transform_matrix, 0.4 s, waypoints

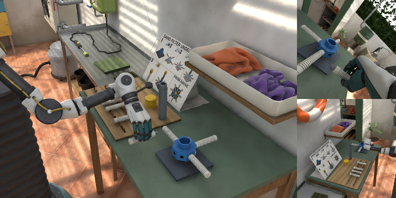R 409 -603 105, -7 -18 -98, -18 -97 19, 18, tips 15 29 124, 21 63 126, 4 63 125, -12 61 122, -28 58 109. Base. Camera -170 -1293 832, 56 64 -53, 75 -66 -1
matrix: 0.981 -0.178 -0.075 0.409 -0.189 -0.966 -0.175 -0.603 -0.041 0.186 -0.982 0.105; gripper: 0.018; thumb: 0.015 0.029 0.124; index: 0.021 0.063 0.126; middle: 0.004 0.063 0.125; ring: -0.012 0.061 0.122; little: -0.028 0.058 0.109
base: 0.000 0.000 0.000

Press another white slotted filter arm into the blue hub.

matrix: 0.983 -0.165 -0.083 0.387 -0.179 -0.965 -0.191 -0.693 -0.049 0.203 -0.978 0.085; gripper: 0.003; thumb: 0.015 0.051 0.116; index: 0.020 0.048 0.121; middle: 0.004 0.057 0.123; ring: -0.012 0.058 0.121; little: -0.027 0.059 0.109
